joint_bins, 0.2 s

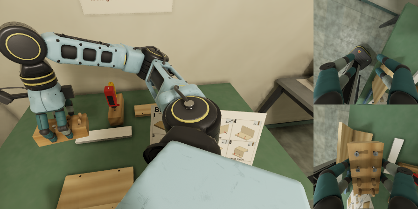R joints 76 57 -54 117 101 -106 109, 406 -196 322, -2 18 -98, 65 -74 -15, 53, tips 19 -34 130, 19 35 131, -19 35 131, -19 -34 131. L joints 85 62 -71 121 95 -104 -163, 400 227 282, 0 1 -100, 74 -68 -1, 48, tips 18 32 131, 19 -32 131, -19 -32 131, -19 32 131. Torso joints 726. Base. Head -70 46. Camera 82 -76 647, 24 -65 -72, -94 -35 0

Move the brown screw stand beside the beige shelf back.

137 98 98 123 107 132 148 87 128 128 128 128 128 128 128 128 128 128 128 128 126 129 127 129 126 130 128 110 128 128 128 128 128 128 128 128 128 128 128 128 132 128 128 128 128 128
